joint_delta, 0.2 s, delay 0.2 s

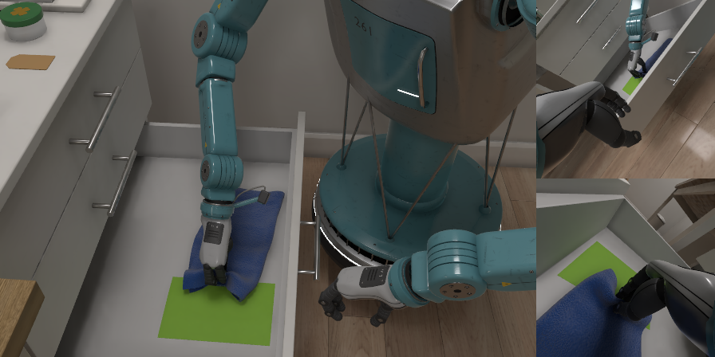R joints 52 23 -74 73 9 -28 38, 534 -67 315, 3 2 -100, 80 60 3, 4, tips 15 30 125, 22 48 125, 5 49 125. L joints 68 70 -81 117 66 -30 -14, 478 233 495, 0 0 -100, -49 87 0, 41, tips 15 -19 124, 21 -74 125, 4 -75 125. Torso joints 21. Camera 861 479 1227, -45 -54 -71, -76 65 -1

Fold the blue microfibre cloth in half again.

R451603536696465431520496t503531488i496481490m500491495 L500500500500500500500501t500500500i500500500m500500500
